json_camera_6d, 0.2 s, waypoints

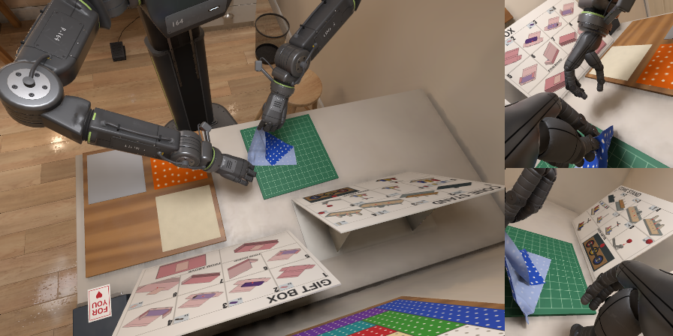R -29 5 760, 17 22 96, 95 23 -22, 25, tips 13 22 104, 17 58 105, 4 60 105, -10 61 102, -23 62 92. L 30 -125 777, -24 36 90, 18 -90 40, 0, tips 14 -44 102, 20 -47 107, 4 -36 103, -10 -38 102, -23 -40 92. Base. Camera 1633, 6 -40 -91
{"right": {"position": [-0.029, 0.005, 0.760], "rotation": [0.266, -0.949, 0.168, 0.949, 0.226, -0.221], "gripper": 0.025, "thumb": [0.013, 0.022, 0.104], "index": [0.017, 0.058, 0.105], "middle": [0.004, 0.060, 0.105], "ring": [-0.010, 0.061, 0.102], "little": [-0.023, 0.062, 0.092]}, "left": {"position": [0.030, -0.125, 0.777], "rotation": [-0.954, -0.260, -0.146, 0.183, -0.896, 0.404], "gripper": 0.000, "thumb": [0.014, -0.044, 0.102], "index": [0.020, -0.047, 0.107], "middle": [0.004, -0.036, 0.103], "ring": [-0.010, -0.038, 0.102], "little": [-0.023, -0.040, 0.092]}, "base": [0.000, 0.000, 0.000]}

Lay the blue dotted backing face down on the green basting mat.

{"right": {"position": [-0.041, 0.001, 0.759], "rotation": [0.428, -0.902, 0.049, 0.865, 0.393, -0.312], "gripper": 0.029, "thumb": [0.013, 0.019, 0.104], "index": [0.017, 0.060, 0.105], "middle": [0.004, 0.060, 0.105], "ring": [-0.010, 0.060, 0.102], "little": [-0.023, 0.062, 0.092]}, "left": {"position": [0.030, -0.125, 0.776], "rotation": [-0.955, -0.261, -0.145, 0.183, -0.896, 0.405], "gripper": 0.000, "thumb": [0.020, -0.079, 0.072], "index": [0.014, -0.014, 0.089], "middle": [0.005, -0.025, 0.096], "ring": [-0.010, -0.038, 0.102], "little": [-0.023, -0.040, 0.092]}, "base": [0.000, 0.000, 0.000]}
